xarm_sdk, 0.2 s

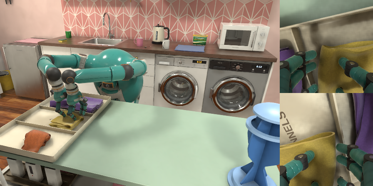R 587 -43 841, -16 9 -98, -96 20 18, 38, tips 0 -30 145, 12 25 147, -12 25 147. L 602 36 842, -17 -1 -99, 96 -22 -16, 39, tips 0 31 146, 12 -25 147, -12 -25 147. Base. Camera 1431 634 1408, -87 -26 -41, -29 96 1
right.set_servo_cartesian([586.9, -42.9, 840.6, 169.8, 3.2, -102.3])
right.set_gripper_position(257)
right.move_thumb(0.0, -29.9, 145.2)
right.move_index(11.5, 25.4, 146.8)
right.move_middle(-11.5, 25.4, 146.6)
left.set_servo_cartesian([601.9, 36.2, 842.4, -170.7, 2.9, 77.4])
left.set_gripper_position(262)
left.move_thumb(0.0, 30.7, 145.7)
left.move_index(11.5, -25.3, 146.8)
left.move_middle(-11.5, -25.2, 146.7)
base.move(0.0, 0.0, 0.0)

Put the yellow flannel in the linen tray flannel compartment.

right.set_servo_cartesian([586.7, -42.5, 840.5, 169.3, 3.3, -102.1])
right.set_gripper_position(283)
right.move_thumb(0.0, -33.5, 145.4)
right.move_index(11.5, 26.2, 146.8)
right.move_middle(-11.5, 26.3, 146.6)
left.set_servo_cartesian([601.3, 36.4, 842.6, -170.3, 2.8, 77.1])
left.set_gripper_position(285)
left.move_thumb(0.0, 33.5, 145.4)
left.move_index(11.5, -26.2, 146.7)
left.move_middle(-11.5, -26.1, 146.6)
